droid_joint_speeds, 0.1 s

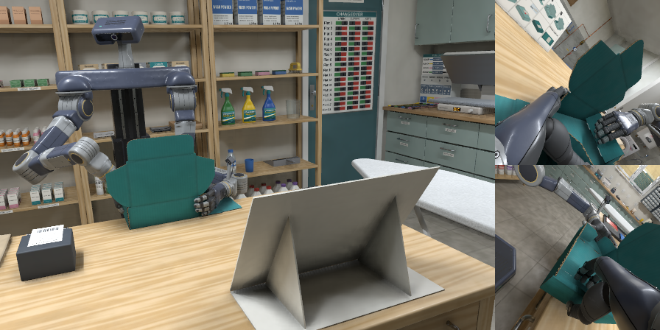R joints 37 56 -68 82 83 -83 -57, 480 -86 900, 1 0 -100, -3 100 0, 44, tips 15 22 124, 21 79 125, 4 82 125, -12 76 122, -27 79 109. L joints -7 14 35 74 83 -85 -3, 493 109 919, -11 -99 2, -99 11 1, 96, tips 15 36 106, 21 -130 107, 4 -130 108, -12 -130 104, -31 -123 85. Torso joints 580. Base. Camera 1773 -190 1347, -90 36 -25, 38 92 -3

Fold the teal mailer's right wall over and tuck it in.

[0.00, 0.00, 0.00, 0.00, 0.00, 0.00, 0.00, 0.73, -0.003, 0.010, 0.001, 0.000, 0.000, 0.000, 0.000, 0.000, 0.000, 0.000, 0.000, 0.000, 0.000, -0.011, 0.000, 0.00, 0.00, 0.00, 0.00, 0.00, 0.00, 0.00, 0.00, 0.000, 0.000, 0.000, 0.000, 0.000, 0.000, 0.000, 0.000, 0.000, 0.000, 0.000, 0.000, 0.000, 0.000, 0.000, 0.000, 0.000, 0.000, 0.00]
